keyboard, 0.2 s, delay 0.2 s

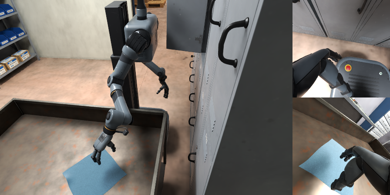R -259 818 567, -1 100 -1, -73 -1 -68, 82, tips 17 -2 124, 28 96 125, 6 97 125, -13 41 66. L 91 1059 1383, -43 69 -58, -71 -66 -25, 96, tips 17 13 122, 29 -106 123, 6 -107 125, -18 -107 121. Camera 1501, -4 62 79, 100 6 0

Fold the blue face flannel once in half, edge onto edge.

R> a7 f18 s2 x5 index 0 -1 0
